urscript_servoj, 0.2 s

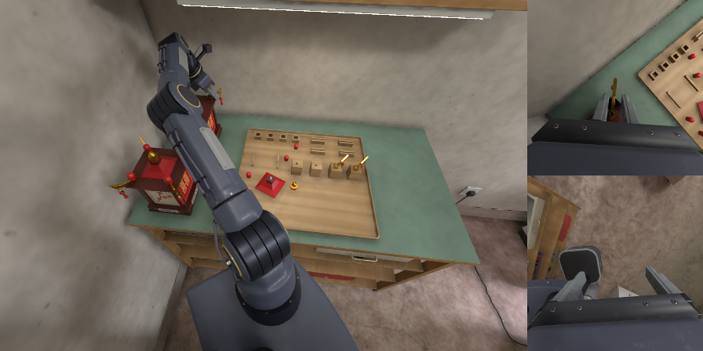R joints 28 1 1 83 -18 87 -28, 342 -463 348, 0 0 -100, 0 -100 0, 110. L joints 99 47 45 32 -13 78 -69, 192 831 187, 43 7 -90, 18 -98 1, 22. Torso joints 480. Base. Head 62 55. Camera 5 65 723, 27 51 -82, 88 -47 0
servoj([0.4840, 0.0165, 0.0125, 1.4451, -0.3113, 1.5195, -0.4804]) # right
rq_move(0) # right
servoj([1.7240, 0.8256, 0.7768, 0.5631, -0.2295, 1.3585, -1.2050]) # left
rq_move(204) # left
set_torso([0.480])
set_base([0.000, 0.000, 0.0000])
set_head([1.0813, 0.9592])

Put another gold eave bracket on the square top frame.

servoj([1.7233, 0.8266, 0.7765, 0.5620, -0.2300, 1.3589, -1.2049]) # left
set_base([0.000, 0.000, -0.0003])
